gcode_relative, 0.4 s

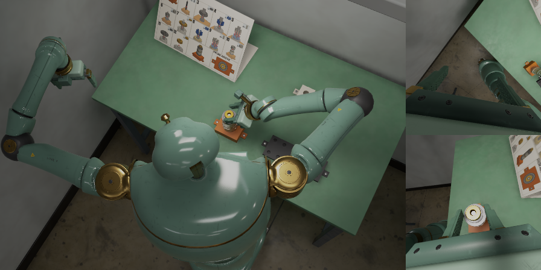R 363 -81 1019, 25 63 -73, 93 -37 0, 48. L 394 419 1251, 0 0 -100, 0 -100 0, 110. Base. Camera -265 -117 2548, 34 8 -94, 0 -100 -9

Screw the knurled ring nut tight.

T1 G91 G1 X0.1 Y1.4 Z-3.3 A-18.4 B6.8 C-1.1 S48.2
